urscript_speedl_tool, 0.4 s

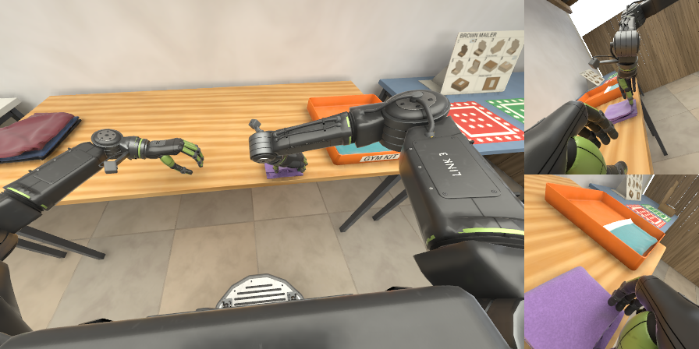R 88 481 412, -2 98 20, 92 -7 39, 60, tips 15 9 125, 21 84 126, 4 84 125, -13 85 121, -27 86 109. L -221 435 369, 54 84 -5, -81 50 -32, 31, tips 15 -24 124, 21 -70 125, 4 -70 125, -13 -70 122, -28 -73 109. Base. Head -5 52. Camera 527, 0 79 62, 100 0 0

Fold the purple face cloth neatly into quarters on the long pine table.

speedl(in_tool([-0.006, -0.003, 0.019, -0.04, 0.08, -0.07]), a=5) # right
rq_move(90) # right
set_thumb([0.000, 0.000, 0.000]) # right
set_index([0.000, 0.003, 0.000]) # right
set_middle([0.000, 0.000, 0.000]) # right
set_ring([0.000, 0.000, 0.000]) # right
set_little([-0.002, 0.006, -0.002]) # right
speedl(in_tool([0.000, 0.000, 0.000, 0.00, 0.00, 0.00]), a=5) # left
rq_move(174) # left
set_thumb([0.000, 0.000, 0.000]) # left
set_index([0.000, 0.000, 0.000]) # left
set_middle([0.000, 0.000, 0.000]) # left
set_ring([0.000, 0.000, 0.000]) # left
set_little([0.000, 0.000, 0.000]) # left
set_base([0.000, 0.000, 0.000])
set_head([0.00, 0.00])
